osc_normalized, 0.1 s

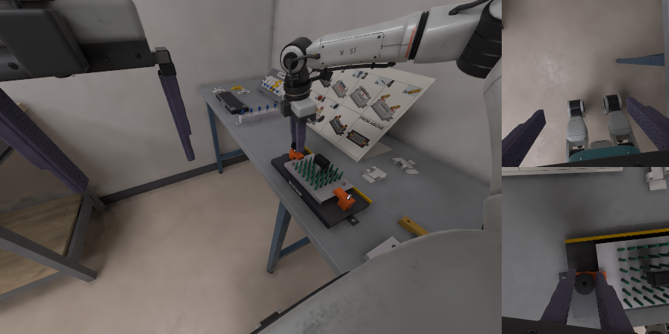R 493 -380 78, -5 -20 -98, -97 25 0, 31. L 371 30 248, 0 0 -100, 0 -100 0, 128. Base. Head -26 43. Camera 145 -36 405, 66 -32 -68, -44 -90 0

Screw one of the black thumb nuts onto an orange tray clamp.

[-0.001, 0.001, 0.000, 0.001, 0.001, -0.107, 1.00, 0.000, 0.000, 0.000, 0.000, 0.000, 0.000, -1.00, 0.000, 0.000, 0.000, 0.000, 0.000]
